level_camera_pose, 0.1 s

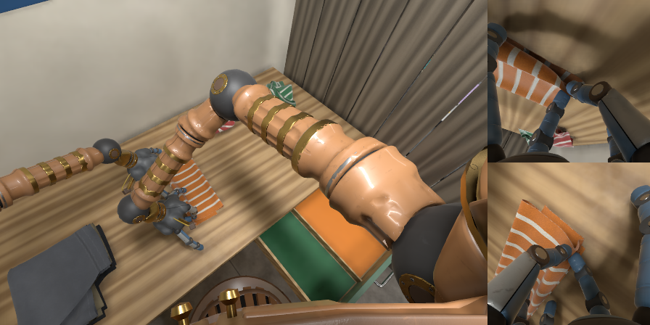R -196 876 317, 37 90 24, -86 43 -29, 0, tips 0 -7 179, 115 0 177, 0 12 180, -115 0 177. L -332 879 510, 36 90 23, -86 42 -29, 0, tips 0 9 180, 115 0 177, 0 -10 181, -115 0 177. Base. Head -15 57. Camera 1736, 0 84 54, 100 0 0
R451719329537590524414543471000t500500500i500500500m500500500r500500500 L417720378536590523414542471000t500500500i500500500m500500500r500500500 B500500500 E500500

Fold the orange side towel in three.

R453716331533592521412538470000t500509494i501500500m500484491 L420716379533592521412538470000t500490494m500516491r499500500
